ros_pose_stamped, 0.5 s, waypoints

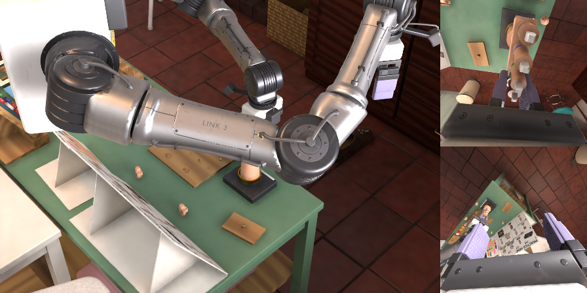R 590 -122 559, 0 0 -100, 0 -100 0, 94. L 420 109 225, 0 1 -100, 83 56 1, 22. Camera 157 -1083 1350, 9 71 -69, 99 -14 -2
right_pose: {position: {x: 0.5902, y: -0.1217, z: 0.5592}, orientation: {x: 1.000, y: 0.000, z: 0.000, w: 0.000}}
right_gripper: {position: 0.0940}
left_pose: {position: {x: 0.4195, y: 0.1091, z: 0.2248}, orientation: {x: -0.467, y: -0.884, z: -0.004, w: 0.000}}
left_gripper: {position: 0.0224}

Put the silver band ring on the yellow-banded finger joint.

right_pose: {position: {x: 0.5905, y: -0.1217, z: 0.5597}, orientation: {x: 1.000, y: 0.000, z: 0.000, w: 0.000}}
left_pose: {position: {x: 0.4195, y: 0.1092, z: 0.2183}, orientation: {x: -0.467, y: -0.884, z: 0.001, w: 0.000}}
left_gripper: {position: 0.0002}
